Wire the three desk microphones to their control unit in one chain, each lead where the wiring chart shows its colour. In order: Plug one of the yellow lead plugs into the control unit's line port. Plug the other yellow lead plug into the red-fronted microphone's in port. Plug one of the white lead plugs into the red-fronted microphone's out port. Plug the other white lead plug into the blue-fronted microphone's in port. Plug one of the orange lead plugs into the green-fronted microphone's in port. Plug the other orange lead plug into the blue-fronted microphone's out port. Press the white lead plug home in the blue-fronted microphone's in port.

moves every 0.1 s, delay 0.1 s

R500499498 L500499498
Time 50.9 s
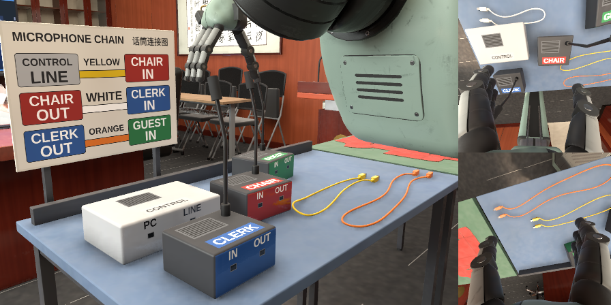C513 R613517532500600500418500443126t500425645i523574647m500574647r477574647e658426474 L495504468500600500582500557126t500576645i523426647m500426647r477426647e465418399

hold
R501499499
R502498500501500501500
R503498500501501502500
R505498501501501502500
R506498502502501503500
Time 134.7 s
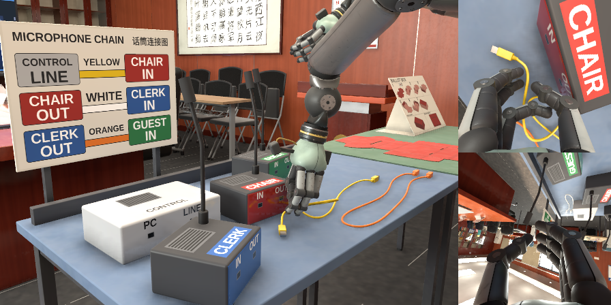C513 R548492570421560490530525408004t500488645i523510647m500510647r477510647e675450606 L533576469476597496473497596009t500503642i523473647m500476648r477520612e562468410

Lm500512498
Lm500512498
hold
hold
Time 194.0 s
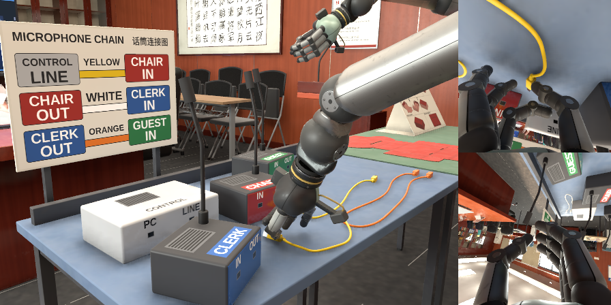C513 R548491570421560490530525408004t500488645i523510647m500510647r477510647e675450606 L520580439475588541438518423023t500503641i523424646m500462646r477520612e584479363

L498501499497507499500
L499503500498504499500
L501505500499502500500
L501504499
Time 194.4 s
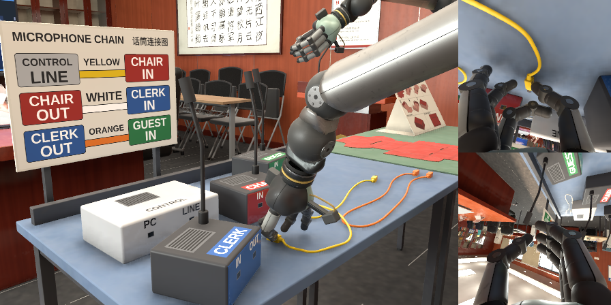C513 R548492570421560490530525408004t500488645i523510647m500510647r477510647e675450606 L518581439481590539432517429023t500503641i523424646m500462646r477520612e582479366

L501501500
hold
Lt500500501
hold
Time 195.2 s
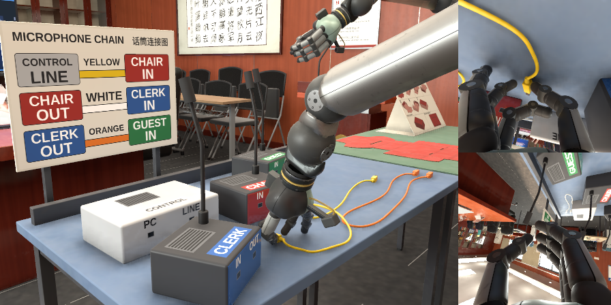C513 R548491570421560490530525408004t500488645i523510647m500510647r477510647e675450606 L519582438481590539431516429022t500502642i523424646m500462646r477520612e582479366

Lt500507503m500510501
Lt500507502m500511500
Lt500508500m500511499
Lm500510499
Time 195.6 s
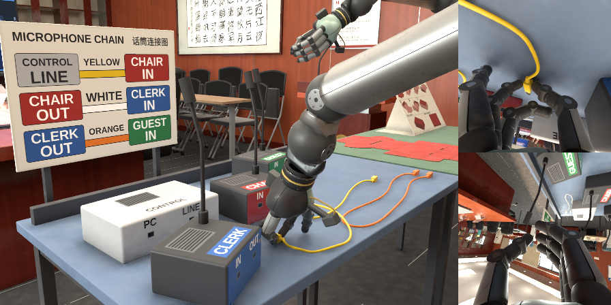C513 R549491570421560490530525408004t500488645i523510647m500510647r477510647e675450606 L519581439481590539431516429012t500504643i523424646m500474647r477520612e582479366

Lt500505499m500512498
Lt500502500m500512498
Lt500498500m500512497
Lt500496500m500512497
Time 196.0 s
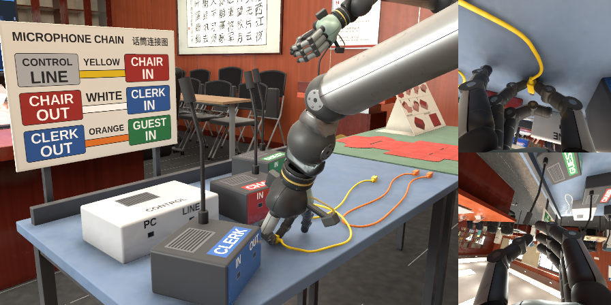C513 R548492570421560490530525408004t500488645i523510647m500510647r477510647e675450606 L519582439481590539431516430009t500508642i523424646m500481647r477520612e581479366

hold
Lm500511496
hold
L501500499m500510496
L501496499m500509496
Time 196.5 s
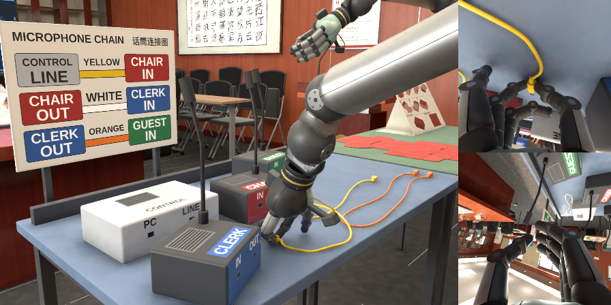C513 R549491570421560490530525408004t500488645i523510647m500510647r477510647e675450606 L519581439481590539431516430008t500507642i523424646m500482647r477520612e581479366

L501492499m500508496
L500488500
L501487500
L501491500
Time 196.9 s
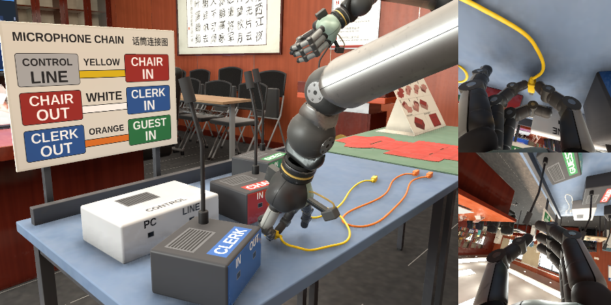C513 R548492570421560490530525408004t500488645i523510647m500510647r477510647e675450606 L518578438481590539431516429009t500508643i523424646m500482646r477520612e582479365

hold
L501499501
hold
hold
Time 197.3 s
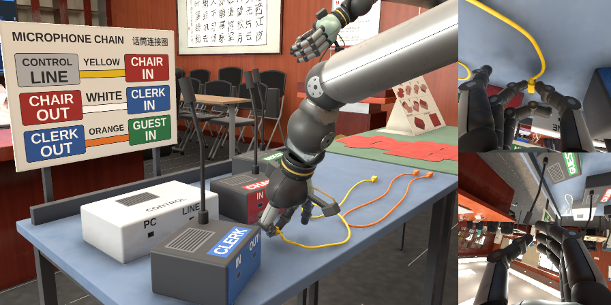C513 R548492570421560490530525408004t500488645i523510647m500510647r477510647e675450606 L518577438481590539431516429009t500508643i523424646m500482646r477520612e583478364

hold
Lt500486493m500500501
Lt500485492
Lm500502501
Lm500509499
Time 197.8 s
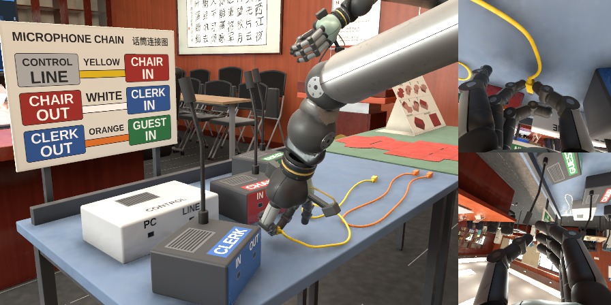C513 R548492570421560490530525408004t500488645i523510647m500510647r477510647e675450606 L519577439481590539431516429008t500503641i523424646m500477648r477520612e583478364

Lm500516496
Lt500495497
hold
hold
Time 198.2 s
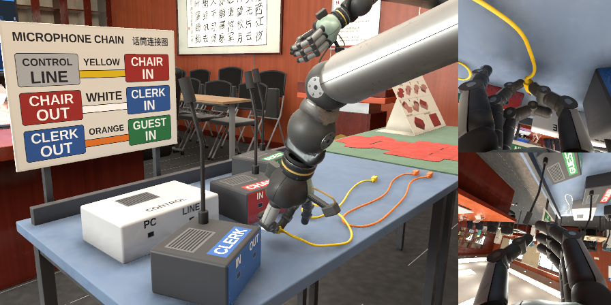C513 R548492570421560490530525408004t500488645i523510647m500510647r477510647e675450606 L519577438481590539431516429006t500499639i523424646m500475649r477520612e583478364

hold
Li500502500
Li500512504
Li500518505
Li500518505
Li500516503
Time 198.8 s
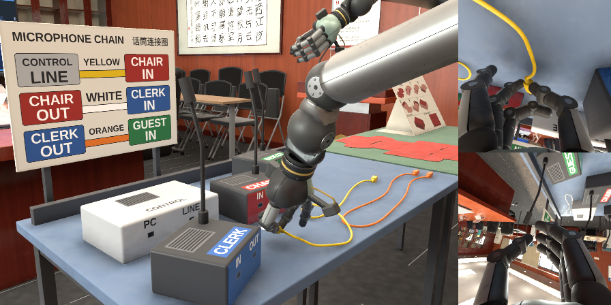C513 R548492570421560490530525408004t500488645i523510647m500510647r477510647e675450606 L519577439481590539431516429006t500499639i523434649m500475649r477520612e583478364

Li500512501
Li500509500
Li500507499
hold
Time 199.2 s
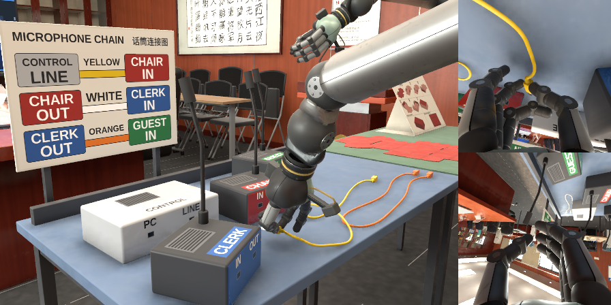C513 R548492570421560490530525408004t500488645i523510647m500510647r477510647e675450606 L519577439481590539431516429006t500499639i523451652m500475649r477520612e583478364

hold
hold
Li500507499
hold
Li500507498
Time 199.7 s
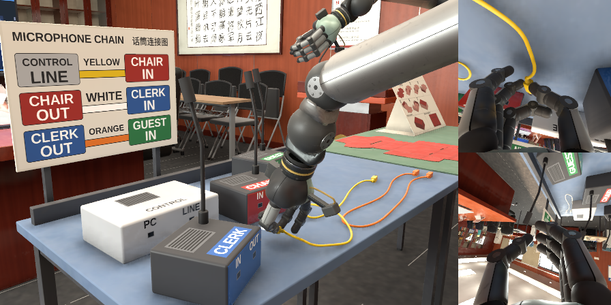C513 R548492570421560490530525408004t500488645i523510647m500510647r477510647e675450606 L518577439481590539431516429006t500499639i523457651m500475649r477520612e583478364

Li500505498
Li500505498
Li500505498
hold
hold
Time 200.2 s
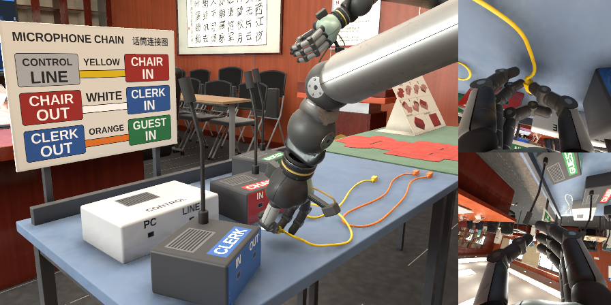C513 R548492570421560490530525408004t500488645i523510647m500510647r477510647e675450606 L519577439481590539431516429006t500499639i523468647m500475649r477520612e583478364

hold
L500496501497500502500
L499492501494501504500
L499488503492502506500
L499487503489502508500
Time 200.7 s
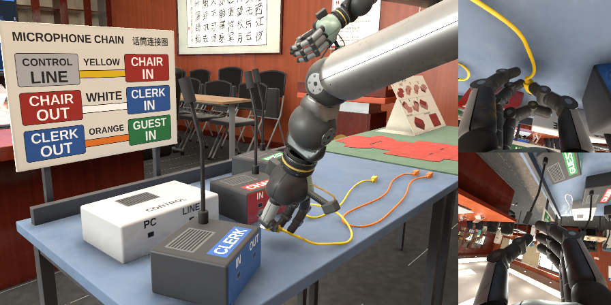C513 R548492570421560490530525408004t500488645i523510647m500510647r477510647e675450606 L518576439478591536430511429006t500499639i523468647m500475649r477520612e582478365

L497488503487502510500
L495490504487503510500e488492515
L493493504486503510500
L491494503485502511500
